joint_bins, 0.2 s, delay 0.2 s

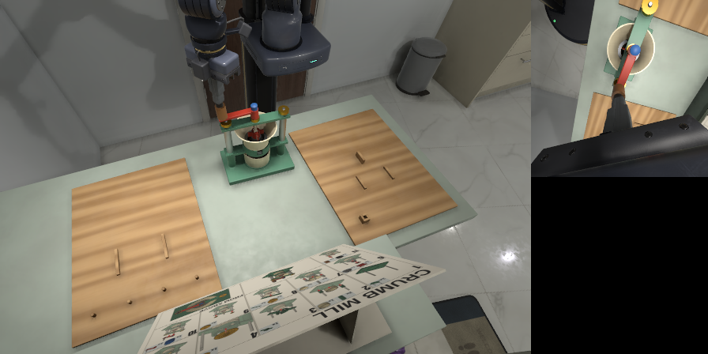R joints 40 43 56 0 82 -162, 484 -355 1126, 0 0 -100, 84 54 0, 0. Torso joints 583. Base. Camera 1036 -459 1582, -53 22 -82, 37 93 0

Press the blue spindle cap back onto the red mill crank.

128 127 127 128 129 128 0 128 128 128 128
